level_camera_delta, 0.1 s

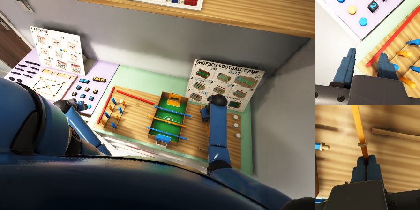R 297 816 341, 1 100 0, 100 -1 8, 7. L -433 714 371, -17 87 47, 94 0 35, 40. Base. Camera 909, 0 88 48, 100 0 0

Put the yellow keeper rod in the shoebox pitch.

R455480532499472501493 L500500500 B500500500
